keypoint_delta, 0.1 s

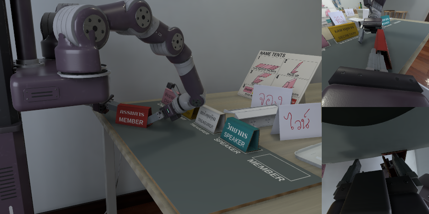R -27 369 1158, -74 52 43, -50 1 -87, 94. L -160 338 1182, 92 19 -34, -38 22 -90, 2. Base. Camera 400, 0 27 96, 100 0 0

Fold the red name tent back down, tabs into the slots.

R499502500501500500502502500 L500500501501495497497501490 B500500500
